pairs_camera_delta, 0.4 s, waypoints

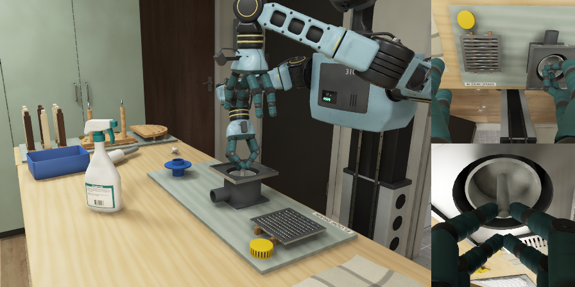R 83 65 1037, 9 99 -12, 98 -7 17, 8, tips 19 -11 130, 19 13 131, -19 5 128, -19 -5 128. L 78 -85 828, 0 97 26, -50 -22 83, 112, tips 19 66 131, 19 -66 131, -19 -66 131, -19 66 131. Base. Camera 458, 0 -97 -26

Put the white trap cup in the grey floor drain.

R: position x=+0 y=+30 z=+9 grip=-8 thumb thumb_x=+0 thumb_y=+15 thumb_z=-7 index index_x=+0 index_y=-23 index_z=-12 middle middle_x=+0 middle_y=-15 middle_z=-8 ring ring_x=+0 ring_y=+15 ring_z=-8 | L: position x=+0 y=+0 z=+0 | base forward=+0 left=+0 turn_left=+0.0
